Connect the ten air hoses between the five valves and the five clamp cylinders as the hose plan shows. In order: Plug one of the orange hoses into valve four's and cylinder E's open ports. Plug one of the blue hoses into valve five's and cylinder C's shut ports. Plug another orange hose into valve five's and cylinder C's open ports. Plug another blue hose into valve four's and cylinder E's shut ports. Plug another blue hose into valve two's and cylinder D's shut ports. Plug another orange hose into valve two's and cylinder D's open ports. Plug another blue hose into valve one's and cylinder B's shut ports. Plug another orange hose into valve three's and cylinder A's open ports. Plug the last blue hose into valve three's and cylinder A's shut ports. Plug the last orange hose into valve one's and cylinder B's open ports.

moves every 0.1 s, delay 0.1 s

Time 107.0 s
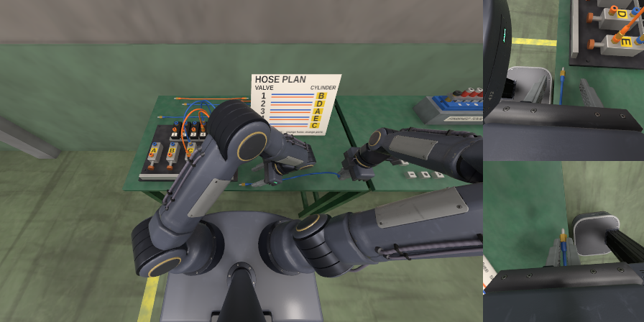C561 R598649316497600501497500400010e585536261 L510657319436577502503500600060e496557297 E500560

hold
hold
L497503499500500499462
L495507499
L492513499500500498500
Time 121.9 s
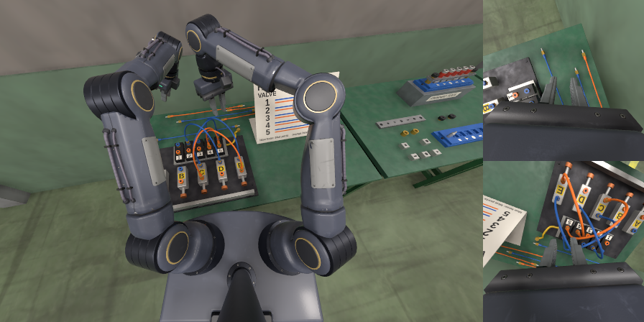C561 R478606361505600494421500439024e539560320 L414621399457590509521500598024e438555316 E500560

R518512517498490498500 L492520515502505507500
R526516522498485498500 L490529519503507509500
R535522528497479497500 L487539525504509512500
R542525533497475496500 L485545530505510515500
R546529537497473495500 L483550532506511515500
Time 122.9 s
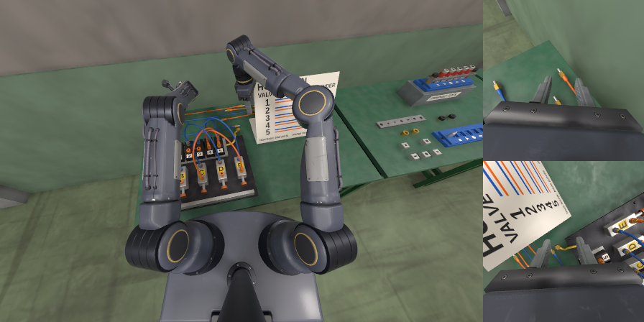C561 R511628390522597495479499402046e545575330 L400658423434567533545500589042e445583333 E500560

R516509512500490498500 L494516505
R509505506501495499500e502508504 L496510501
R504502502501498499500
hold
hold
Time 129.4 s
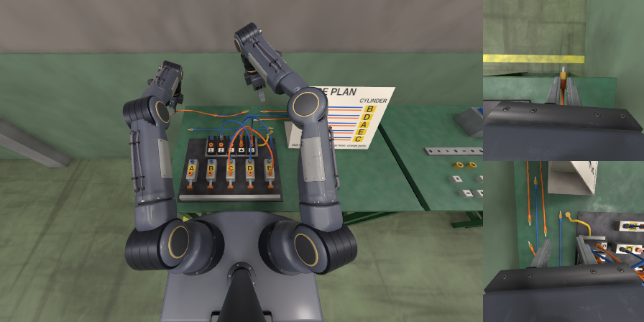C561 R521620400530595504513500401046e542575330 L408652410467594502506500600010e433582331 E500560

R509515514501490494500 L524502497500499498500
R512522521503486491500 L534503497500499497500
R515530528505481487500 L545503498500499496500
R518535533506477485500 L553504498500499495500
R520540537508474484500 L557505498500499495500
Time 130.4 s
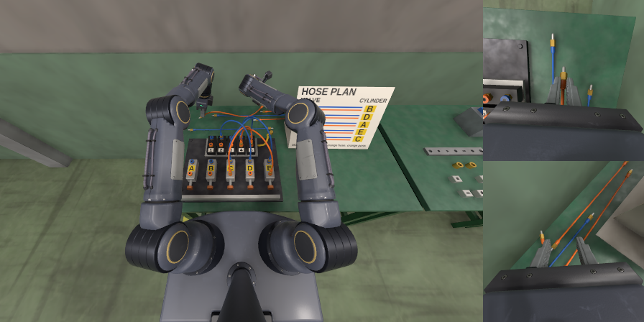C561 R536652430549571550572500431046e545588335 L448657409478598501503500600010e448582333 E500560

R510526519506489496500 L506500498
R507520512504494498500
R505513507
R504508503501499500500
hold
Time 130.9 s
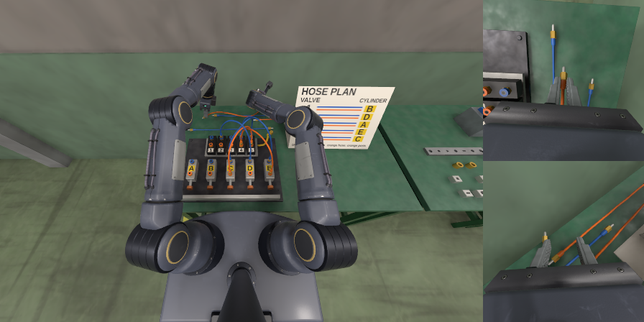C561 R540664438545565562581500441046e548596337 L451657409480598500503500600010e449582333 E500560

hold
R500499499
R500499499
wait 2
R500498499 L499499498
R499498499
hold
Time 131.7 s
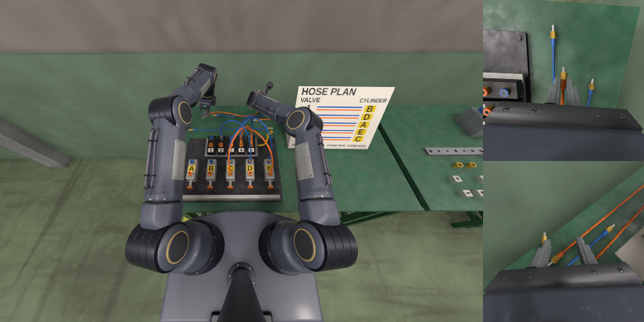C561 R540664439545565562581500441046e548597337 L450657409480598500503500600010e449582333 E500560

hold
hold
R499494498500499500506 L500498495500497499500
R495489498499498500500 L500496491501492497500
R486484497498495502500 L499492484501487495500
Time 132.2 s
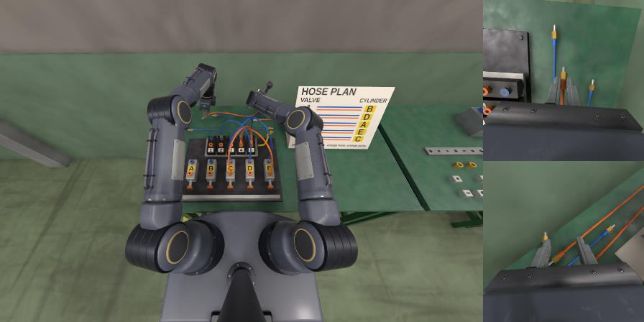C561 R540663438544565562582500442046e548597337 L450657408480598500500500600010e449581332 E500560

R476483496496491503500 L499489479501482493500
R467483494494487504500 L498487474501476491500
R461486493493485504500e501495499 L498486472502471489500
R461493494493485503500 L497487473503472490500
R467502496494486502500 L497489478503477492500
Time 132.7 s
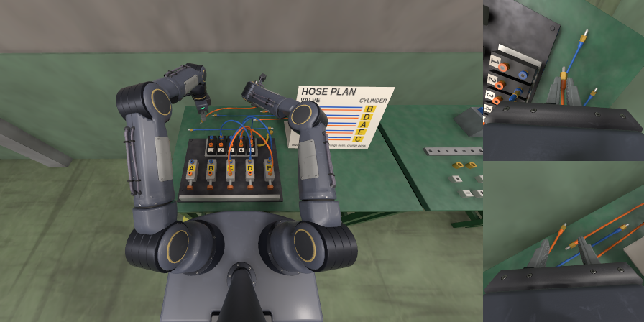C561 R524656437528573563591500459052e549591336 L450651397496600498461500592010e441567325 E500560

R476508498496489502500 L498493484503483495500
R486510500498493501500 L498495489502488497500
R494510501499497501500 L500497493501493498500
R499508502 L500498497
hold
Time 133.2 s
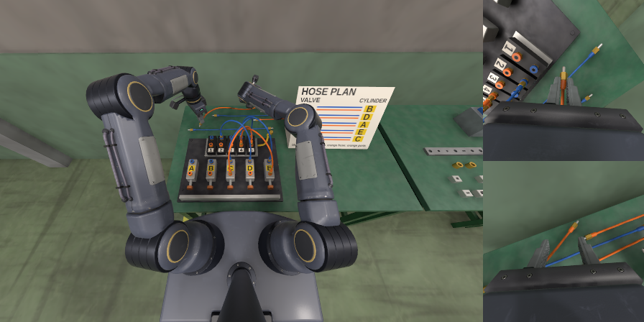C561 R515660437518577562596500472052e546594337 L449649391503600502440500580010e436558318 E500560

hold
hold
R499497496501500499500 L495502494499500503500
R496495493503500499500 L488506489497500505500
R495496492504500499500 L482510484495500507500
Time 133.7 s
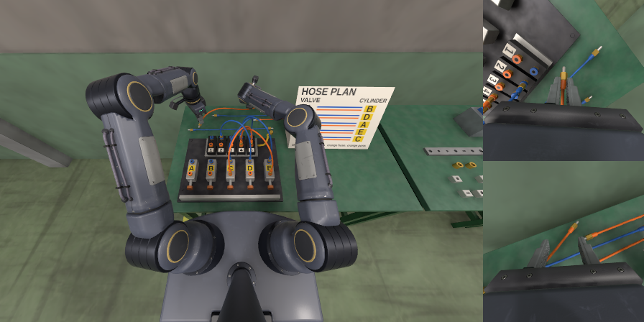C561 R515660436518576562596500472052e546595337 L447650389500600501440500580010e436558318 E500560

R496500493505500499500 L478512481493500509500
R497503495504500499500 L478514480493500510500
R497504496504500499500 L479512482493500509500
R499504499 L485508486495499507500
R500506500 L491505491497499504500
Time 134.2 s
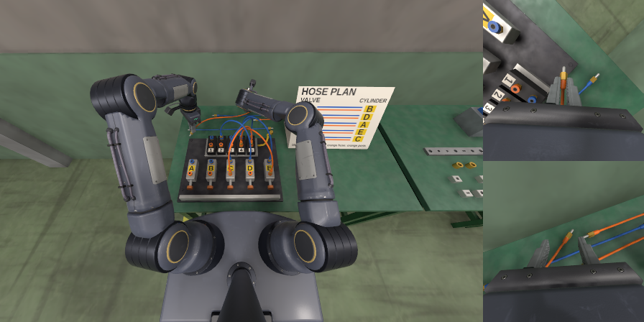C561 R513661434520571568596500472052e546591336 L436656381486598489440500580010e437559319 E500560

R501504501 L497502496499500502500
hold
hold
hold
R501499499500500500488
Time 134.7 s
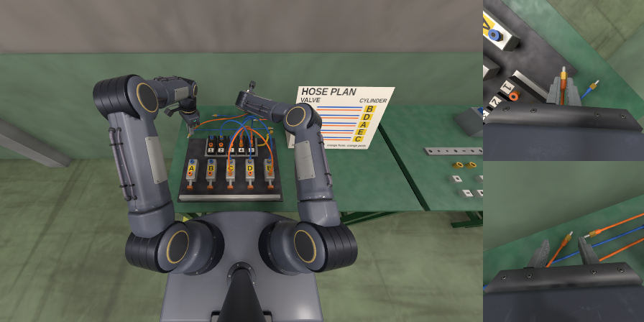C561 R513663435520571568596500472052e545593336 L435657379483598487440500580010e438559319 E500560

R501502501501500500500
R502506503
R503513506501500500500
R504517509501500499500
R504520509502500499500
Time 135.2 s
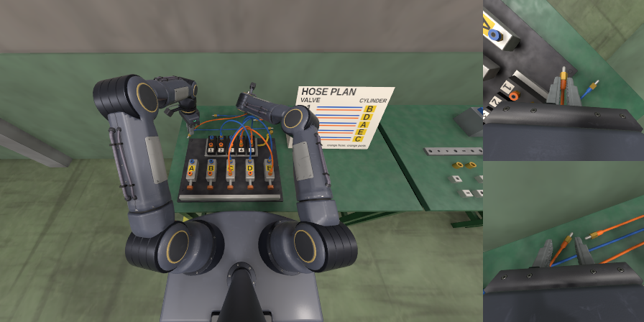C561 R514667437520570569596500472040e544595337 L435657380483598488440500580010e438559319 E500560

R503518508
R503515505
R502512503
R501508500
R501505499
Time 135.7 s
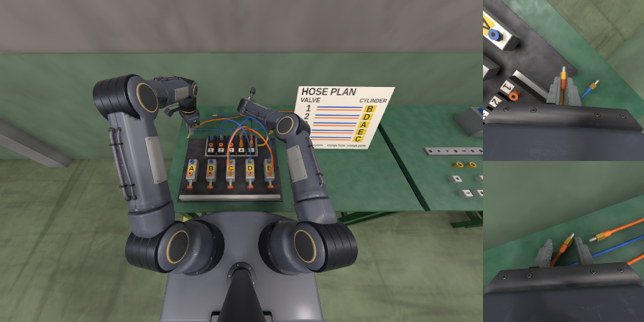C561 R515675441520569570596500472040e541604338 L435657379483598488440500580010e438559319 E500560

hold
R501500499
hold
R500499499500500500460
hold
hold
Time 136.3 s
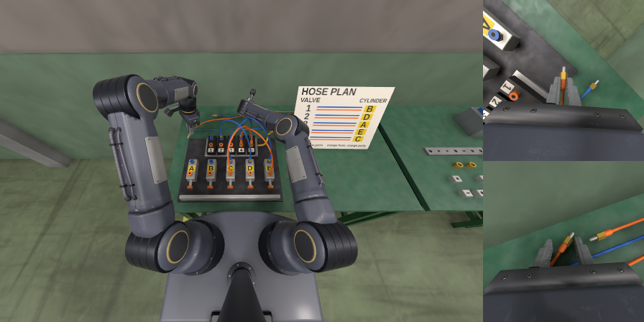C561 R515676441521569570596500472040e541606338 L435657379483598488440500580010e438559319 E500560

hold
hold
hold
hold
hold
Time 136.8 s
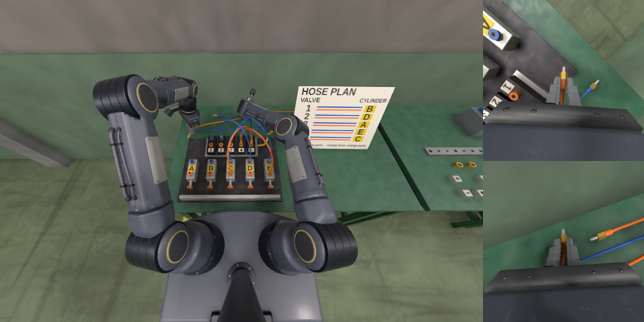C561 R515676441520569570596500472010e541606338 L435657380483598488440500580010e438559319 E500560

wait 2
R501496498 L502496499500501499500
R501491498 L504494499501502499500
R500482498498500501500e504496501 L507490499502503498500
R500475497496501502500 L510486499502505497500
R501466493493504503500 L513481499503506496500
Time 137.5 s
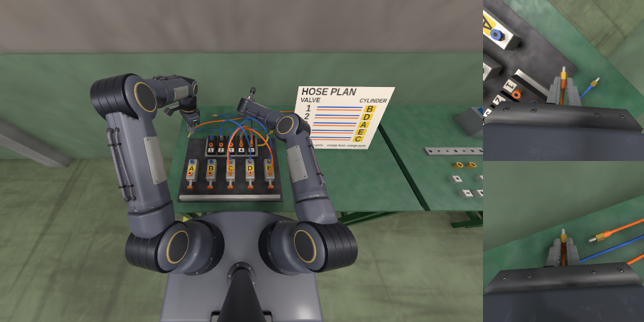C561 R515673441520570569596500472010e542604338 L436655379484598489442500581010e438558318 E500560

R501461486491508503500 L515479499503507496500
R502457475489514504500 L517476500503508495500
R505456465488520505500 L519476500503509495500
R508457455488527507500 L519475500503509494500
R509460448490532507500 L519476499502509494500
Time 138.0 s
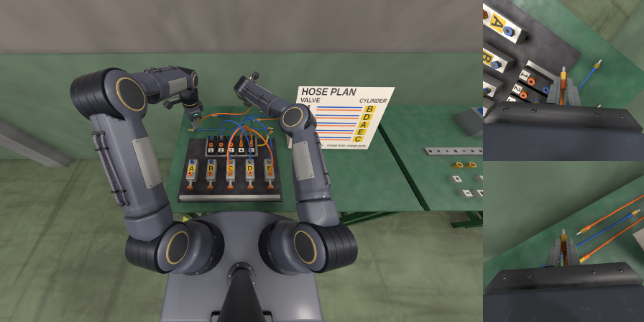C561 R516654432527581552589500454010e542592336 L444645380491600496453500588010e436552312 E500560

R511462442491536507500e507473491 L518476500502509494500
R512462438492539508500 L518475500502509495500
R512463438493539509500 L518475500502509494500
R512463439495539509500 L518475499502509494500
R511463438496539510500 L518476500502509494500
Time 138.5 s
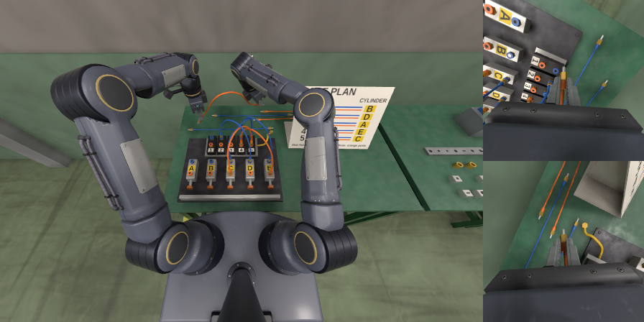C561 R521634404536591520546501411010e548575330 L453632380501600500468500595010e435548308 E500560

R511463438497539510500e533470479 L519475500502509494500
R511463438499539510500 L519476500502509494500
R511463438500540510500 L519476499501509494500
R508465440501539510500 L518477497501509494500
R506468442503539510500 L517477495501510494500
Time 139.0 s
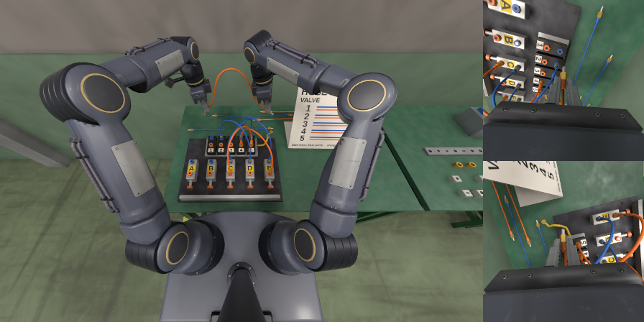C561 R526615373523597497480501402010e565557317 L463620381512599502484500599010e433546306 E500560

R502474447504540510500 L515481489500513494500
R497482453505539509500 L513486483500514495500
R491491460507540508500 L510492478500515495500
R486498467508539506500e507484464 L508498475500515494500
R482504472508539505500e502487470 L506507476499514492500
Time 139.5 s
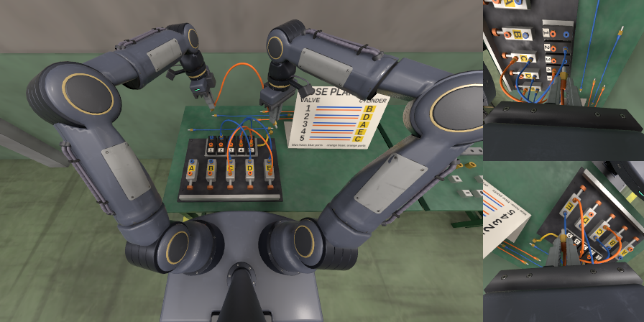C561 R526604348504600496422501437010e577541292 L470612375522598499507500600010e431544302 E500560

R480507475508538504500 L504515479498512491500
R479508477509537503500 L502522485497508490500
R480509477510537501500 L501527491497505488500
R480511477511537500500 L501533496497502487500
R482514479511535499500 L500534499497500486500
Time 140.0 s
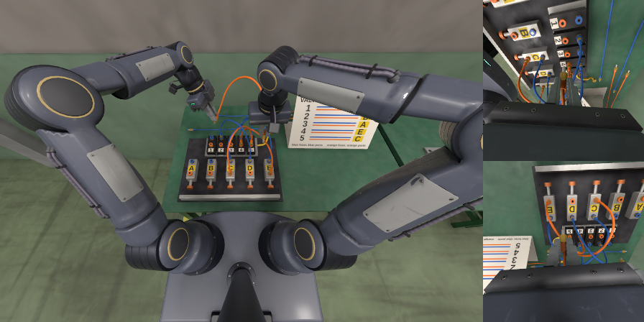C561 R516608335501599512400501501010e575535279 L472620366537592490525500597010e424545301 E500560

R484522482513529497500 L500534500497500487500
R488531486515523495500 L500531500497500488500
R491541489517516493500 L501529499497500490500
R495546493518510492500 L500525499498500492500
R498549495518505491500e457509535 L500522499499500493500
